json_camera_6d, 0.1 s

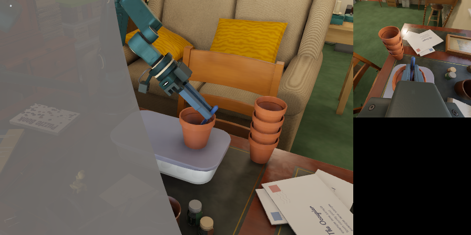R 77 -14 790, 70 68 22, -32 57 -76, 10. Camera 1362, 2 -85 -53
{"arm": {"position": [0.077, -0.014, 0.790], "rotation": [0.640, -0.457, -0.617, -0.322, 0.570, -0.756], "gripper": 0.010}}

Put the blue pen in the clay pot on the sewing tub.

{"arm": {"position": [0.077, -0.015, 0.790], "rotation": [0.640, -0.458, -0.617, -0.322, 0.570, -0.756], "gripper": 0.000}}
